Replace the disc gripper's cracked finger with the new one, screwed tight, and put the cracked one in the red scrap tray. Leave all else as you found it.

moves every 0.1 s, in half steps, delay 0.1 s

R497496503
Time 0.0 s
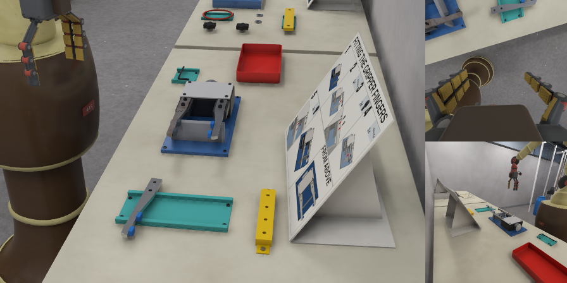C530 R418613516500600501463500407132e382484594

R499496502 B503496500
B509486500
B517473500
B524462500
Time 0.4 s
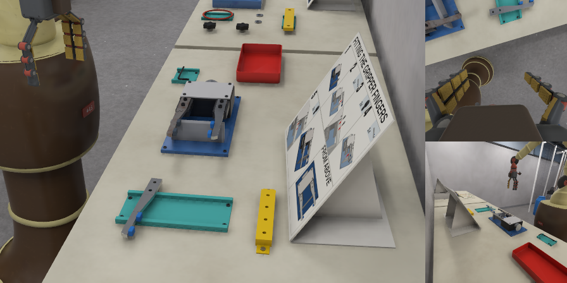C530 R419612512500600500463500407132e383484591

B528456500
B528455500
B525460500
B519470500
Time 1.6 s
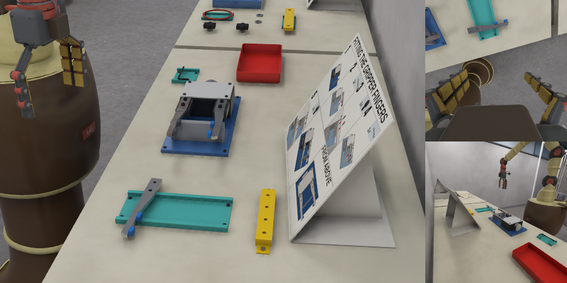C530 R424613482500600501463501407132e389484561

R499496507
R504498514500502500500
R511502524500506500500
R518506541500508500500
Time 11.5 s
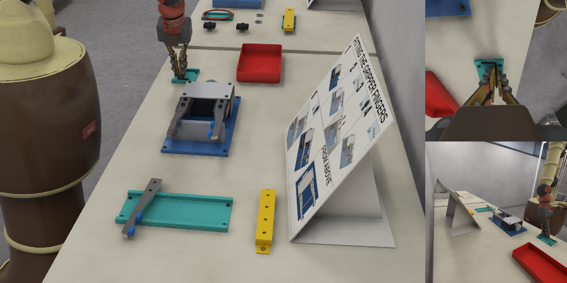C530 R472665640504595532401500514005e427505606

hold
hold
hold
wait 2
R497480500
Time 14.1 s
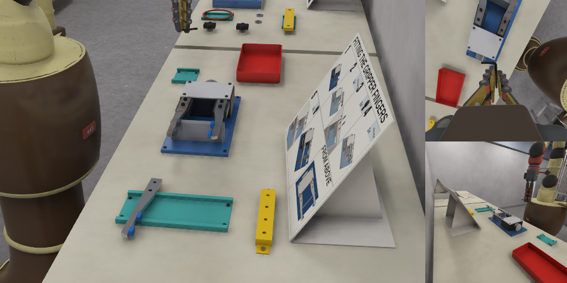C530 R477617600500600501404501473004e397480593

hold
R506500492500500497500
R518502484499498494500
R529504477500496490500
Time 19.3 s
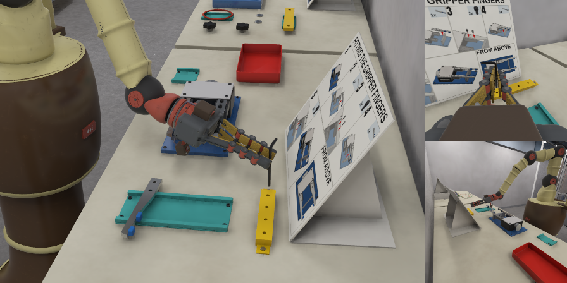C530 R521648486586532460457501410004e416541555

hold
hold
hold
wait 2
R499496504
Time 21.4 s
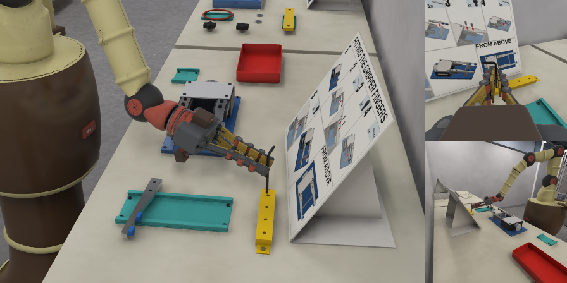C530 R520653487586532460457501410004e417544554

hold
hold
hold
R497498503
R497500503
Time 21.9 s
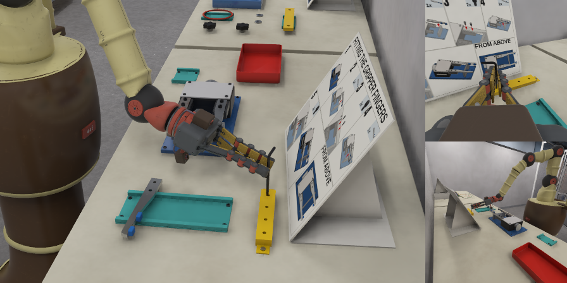C530 R520653487586532460457501410004e417544554

hold
R499498502
R499498502
R499498502
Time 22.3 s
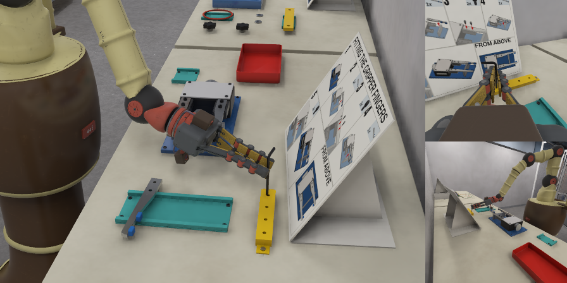C530 R520654487586532460457501410004e417545554

R497498500
R497500500
hold
R499496502
hold
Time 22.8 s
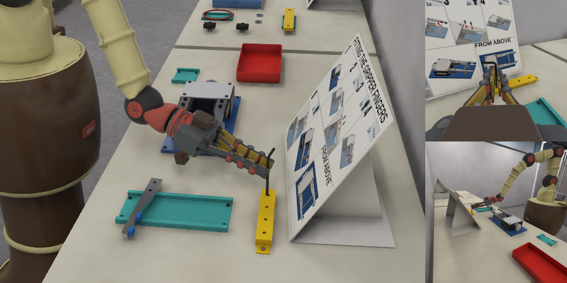C530 R520654487586532460457501410004e417545553

hold
hold
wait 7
Re524492481
R499498502
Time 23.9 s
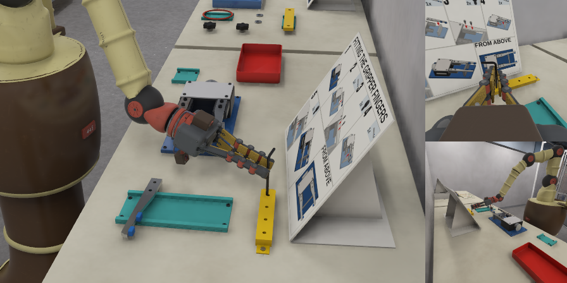C530 R520654487586532460457501410004e417545554

Re526492480
R499500502
hold
hold
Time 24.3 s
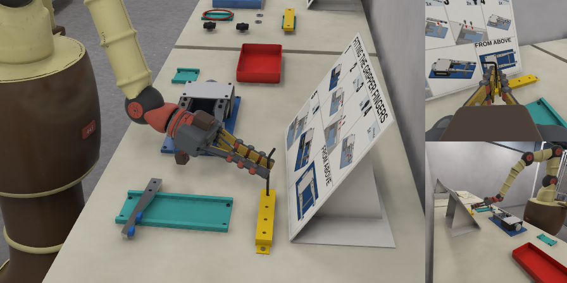C530 R520654487586532460457501410004e420543552

R497498500
hold
R497498500
R496500502
R497502503
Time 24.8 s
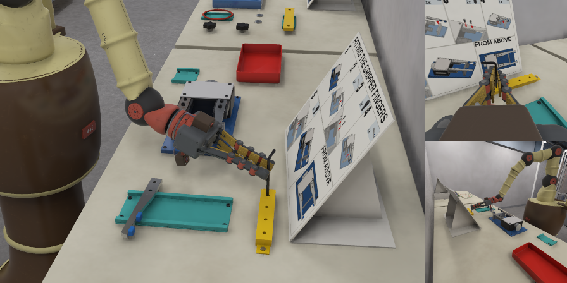C530 R521655487586532460457501409004e420544551

R497502503
R499500502
R499500502
R497502500
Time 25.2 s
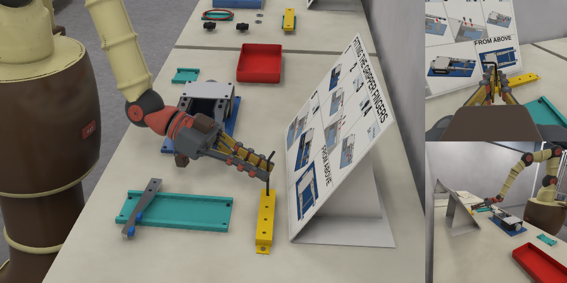C530 R520656487586532460457501410004e420544551

R497502500
R497502500
hold
Re519498487
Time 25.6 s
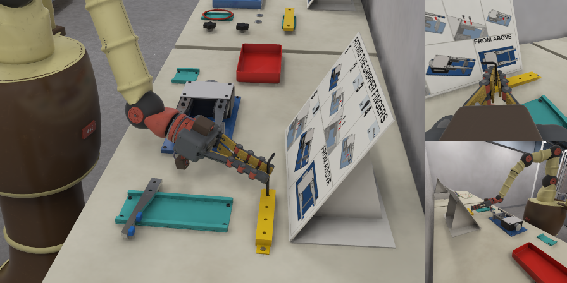C530 R520657487586532460457501410004e420545551

R497498503
hold
hold
Re510502490
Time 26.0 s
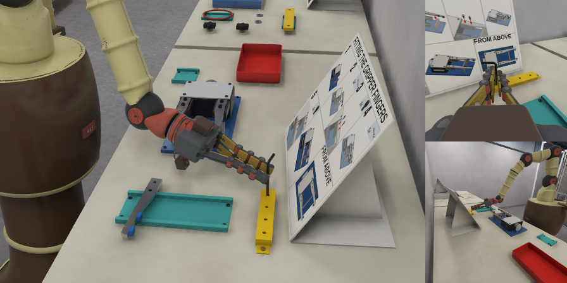C530 R520657487586532460457501410004e421545550

R497500503
R497502503
R497504503
R499496502
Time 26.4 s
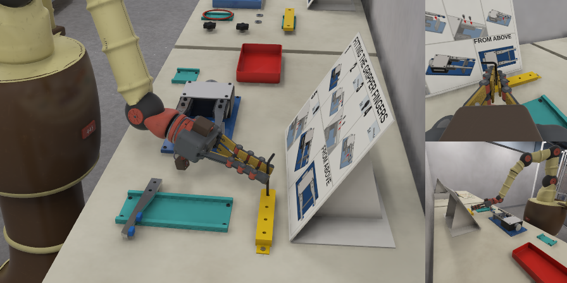C530 R520657487586531460457501410004e422545550

hold
hold
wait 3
R497496503500500500522
hold
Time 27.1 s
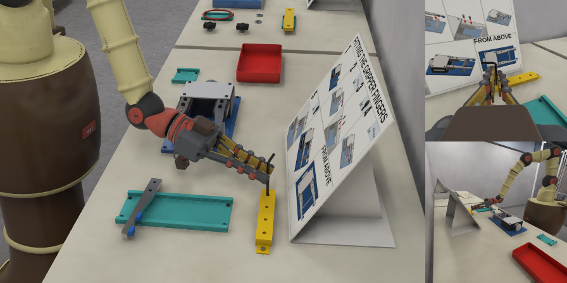C530 R520657487586532460457501410004e422544550

hold
R497496500
hold
hold
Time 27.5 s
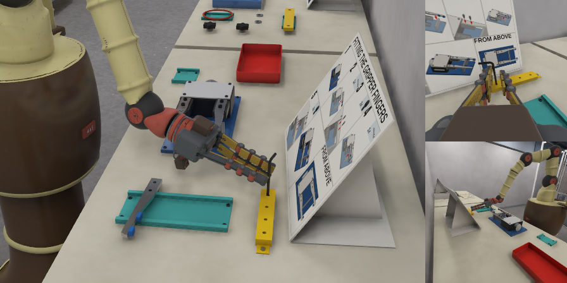C530 R520657487586532460457501410022e422544550

hold
R499496502
R495496503
R485492509
R477488512
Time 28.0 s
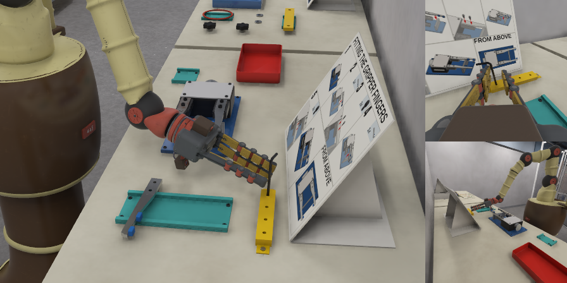C530 R520657487586532460457501410028e421544550

R472484516
R470482514499504502500
R476476511499512507500
R485470509500518513500
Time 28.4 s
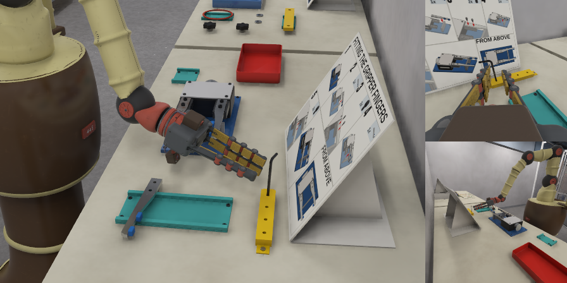C530 R514655489585532459456500410028e418540552

R488466508500522516500
R488464511498518519500
R491464511496504527500
R495464506493492533500
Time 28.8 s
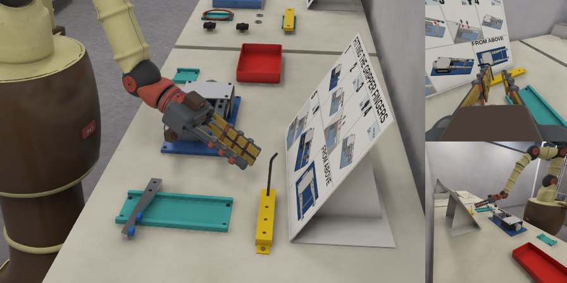C530 R511648491575541448445494417028e416531561

R497466503492486535500
R497472503492484535500
R499474504493482533500
R499478504493480533500
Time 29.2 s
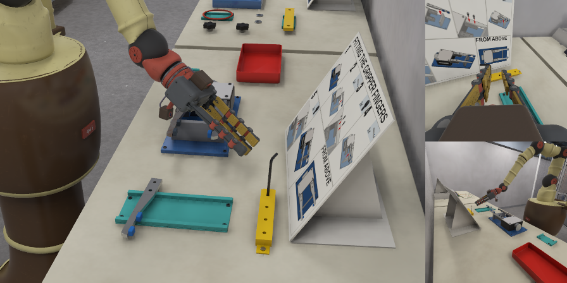C530 R511643492568554450454479414028e412521564

R503478503492480532500
R506480502493478531500
R506482502493476531500
R504484501494476529500
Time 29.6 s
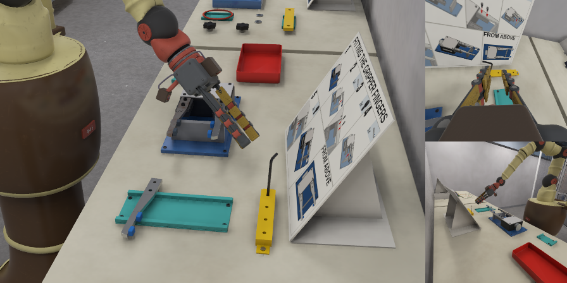C530 R512638493559568457477464410028e412516565

R504486501496478527500
R506488499496478527500
R506490499496476527500
R507492498497474526500
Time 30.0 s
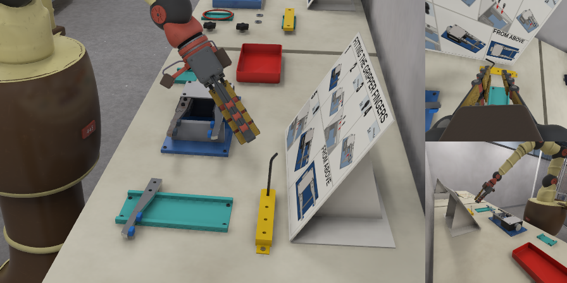C530 R513636493550578464501457410028e414513564

R507492498497472526500
R508490496498472527500
R510492498500472526500
R510492498501472524500
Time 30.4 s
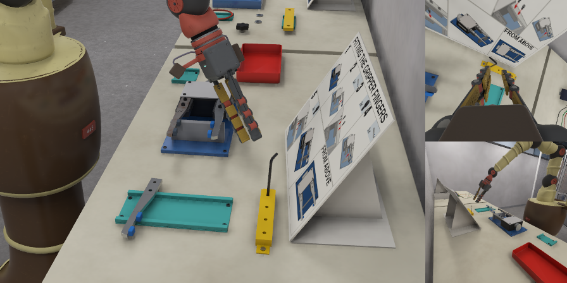C530 R515635493540587471528458414028e418511561

R510496498501470524500
R510496498501470524500
R511498499502470523500
R514498499505470522500
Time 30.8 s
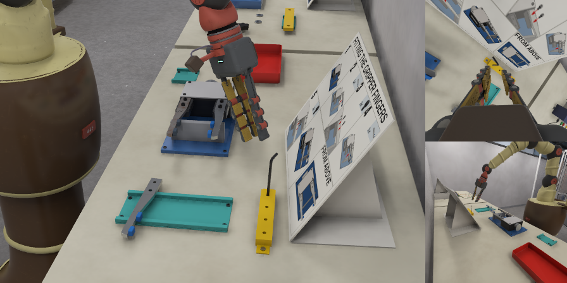C530 R518634492529593479554466423028e425513557

R515502497505470522500
R515504497506470521500
R514506499508472519500
R513504497507474516500
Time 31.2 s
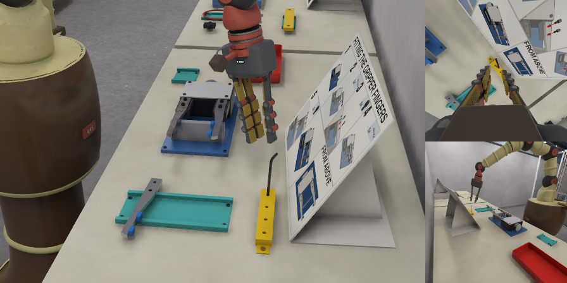C530 R521635491518598487572478434028e433518552

R510506498507478516500
R510506498507482514500
R508508499507484511500
R507508501506488508500
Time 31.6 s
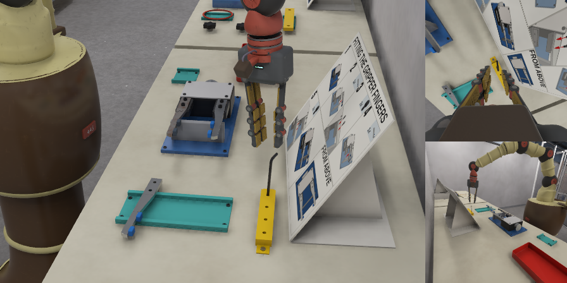C530 R524637490505600496586493449028e441524547

R504504501505490507500
R503502500502492504500
R500498500500496503500
hold
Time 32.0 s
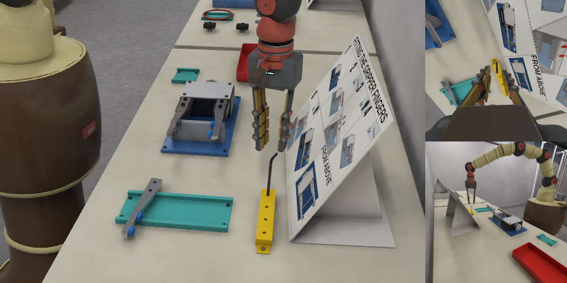C530 R526639490500600500590500456028e445528544

R499496502
hold
hold
R499496502500504500500
R499496502500508500500
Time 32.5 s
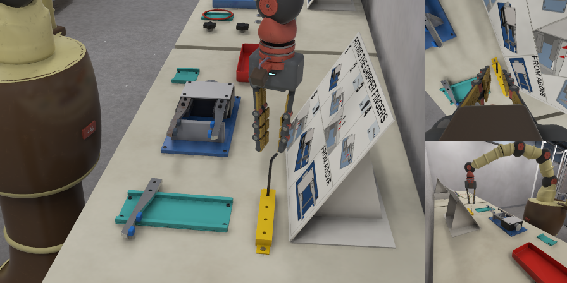C530 R526639490499600500590501457028e445529544

R499496502500510500500
R499496502498512499500
R499498502498516499500
R499498502500518500500
